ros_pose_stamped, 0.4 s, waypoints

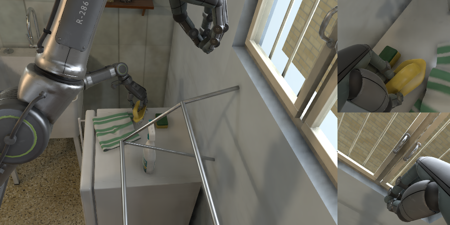R 669 4 920, 27 0 -96, 96 0 27, 0, tips 18 54 146, 27 61 150, 5 59 148, -15 61 145, -33 63 130. L 627 747 74, -1 0 -100, -90 44 0, 5, tips 19 -43 147, 25 -66 148, 5 -64 148, -15 -68 144, -33 -68 129. Camera 503 -491 1190, 18 72 -67, 98 -15 11
right_pose: {position: {x: 0.6691, y: 0.0041, z: 0.9203}, orientation: {x: 0.700, y: 0.700, z: 0.097, w: 0.099}}
right_gripper: {position: 0.0000}
right_thumb: {thumb_x: 0.0176, thumb_y: 0.0537, thumb_z: 0.1461}
right_index: {index_x: 0.0267, index_y: 0.0615, index_z: 0.1496}
right_middle: {middle_x: 0.0049, middle_y: 0.0588, middle_z: 0.1481}
right_ring: {ring_x: -0.0146, ring_y: 0.0613, ring_z: 0.1448}
right_little: {little_x: -0.0330, little_y: 0.0632, little_z: 0.1303}
left_pose: {position: {x: 0.6270, y: 0.7465, z: 0.0739}, orientation: {x: 0.528, y: -0.849, z: -0.001, w: 0.003}}
left_gripper: {position: 0.0046}
left_thumb: {thumb_x: 0.0191, thumb_y: -0.0426, thumb_z: 0.1469}
left_index: {index_x: 0.0254, index_y: -0.0660, index_z: 0.1483}
left_middle: {middle_x: 0.0049, middle_y: -0.0640, middle_z: 0.1476}
left_ring: {ring_x: -0.0148, ring_y: -0.0679, ring_z: 0.1436}
left_little: {little_x: -0.0327, little_y: -0.0680, little_z: 0.1294}

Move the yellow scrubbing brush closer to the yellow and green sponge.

right_pose: {position: {x: 0.6692, y: 0.0038, z: 0.9202}, orientation: {x: 0.701, y: 0.701, z: 0.094, w: 0.094}}
right_gripper: {position: 0.0005}
right_thumb: {thumb_x: 0.0209, thumb_y: 0.0772, thumb_z: 0.1347}
right_index: {index_x: 0.0232, index_y: 0.0449, index_z: 0.1417}
right_middle: {middle_x: 0.0052, middle_y: 0.0533, middle_z: 0.1452}
left_pose: {position: {x: 0.6263, y: 0.7464, z: 0.0836}, orientation: {x: 0.528, y: -0.850, z: 0.000, w: 0.002}}
left_gripper: {position: 0.0003}
left_thumb: {thumb_x: 0.0191, thumb_y: -0.0545, thumb_z: 0.1431}
left_index: {index_x: 0.0247, index_y: -0.0587, index_z: 0.1451}
left_middle: {middle_x: 0.0049, middle_y: -0.0626, middle_z: 0.1470}
left_ring: {ring_x: -0.0142, ring_y: -0.0676, ring_z: 0.1438}
left_little: {little_x: -0.0325, little_y: -0.0673, little_z: 0.1296}
